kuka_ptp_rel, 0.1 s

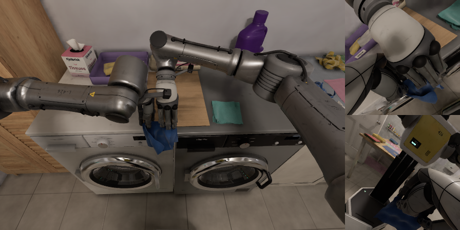R joints 78 23 -67 80 133 -108 -99, 490 5 96, -30 -1 -95, -95 0 30, 0, tips 18 45 132, 24 60 135, 6 61 135, -12 57 132. L joints 67 49 -69 137 60 -96 98, 489 83 94, -30 0 -95, -95 1 30, 0, tips 18 -46 132, 25 -61 135, 6 -62 135, -11 -58 131. Torso joints 706. Base. Head 0 49. Camera 134 1 551, 66 0 -76, 0 -100 0

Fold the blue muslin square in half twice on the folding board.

R: PTP_REL {A1 -0.16, A2 -0.60, A3 -0.38, A4 -1.54, A5 -0.63, A6 -0.37, A7 -1.13}
L: PTP_REL {A1 -0.52, A2 -0.24, A3 -0.51, A4 -1.19, A5 -0.98, A6 0.73, A7 -0.87}
